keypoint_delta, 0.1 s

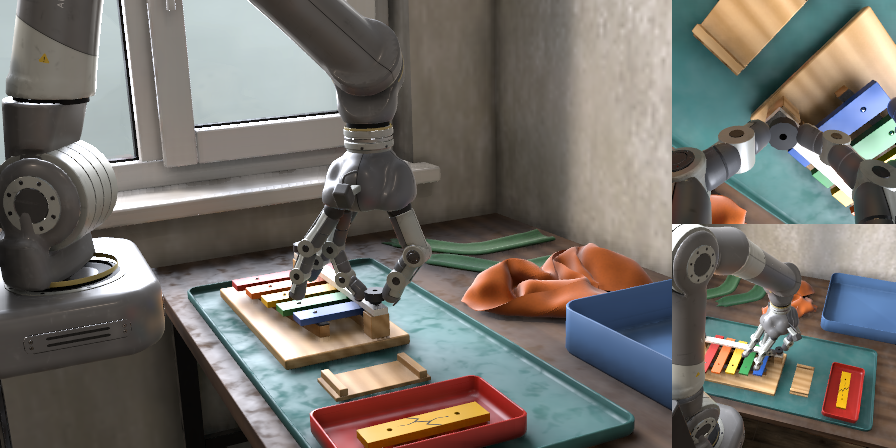R 30 350 1027, -1 100 0, -91 -1 42, 21, tips 0 -24 175, 30 94 176, 0 20 178, -30 106 172. Camera 1197, -1 25 97, 100 5 0

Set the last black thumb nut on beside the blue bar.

R500500501487501506514501494t500518493i500500500m500473487r500503498
